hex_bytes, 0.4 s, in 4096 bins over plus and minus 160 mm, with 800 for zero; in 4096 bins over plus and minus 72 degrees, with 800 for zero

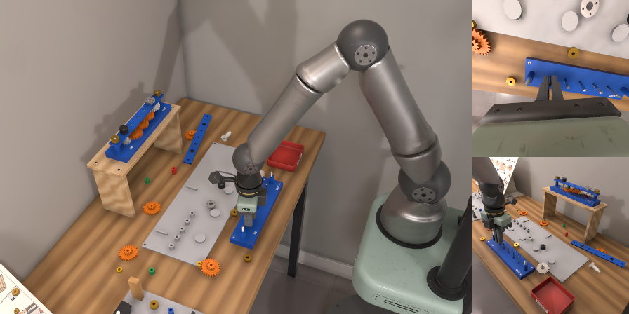R 19 987 828, 0 100 0, 13 0 99, 5. Camera 1025, -1 67 74, 100 2 0

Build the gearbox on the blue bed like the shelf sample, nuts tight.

7FB7FF7CA800800800D26
